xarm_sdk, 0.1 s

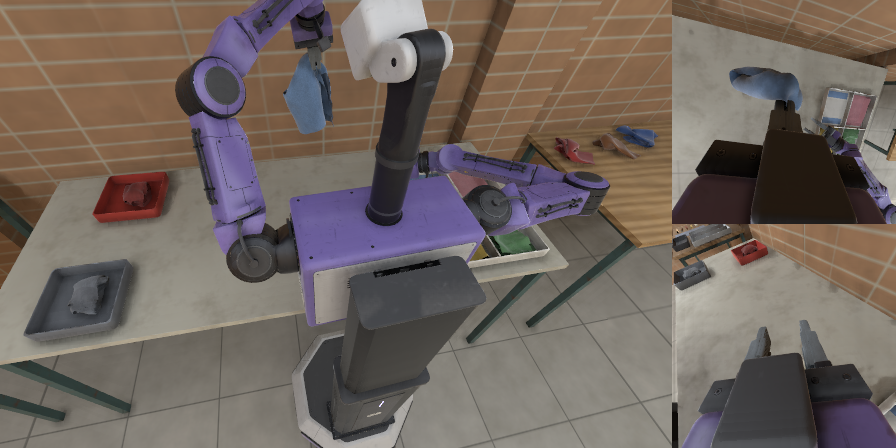R 440 -164 1015, 46 81 -38, 87 -49 0, 44. L 559 28 1312, 38 -15 -91, -6 -99 14, 3. Base. Camera -306 190 1667, 63 -17 -76, -23 -97 3
right.set_servo_cartesian([439.7, -164.3, 1014.9, 179.5, -67.8, 61.0])
right.set_gripper_position(395)
left.set_servo_cartesian([559.3, 28.2, 1312.3, 171.5, -22.5, -0.2])
left.set_gripper_position(29)
base.move(0.0, 0.0, 0.0)

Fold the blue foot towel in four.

right.set_servo_cartesian([440.1, -162.2, 1015.8, 179.6, -67.8, 60.5])
left.set_servo_cartesian([553.3, 26.3, 1307.6, 170.6, -22.4, 2.6])
left.set_gripper_position(0)
base.move(0.2, 0.0, 0.0)
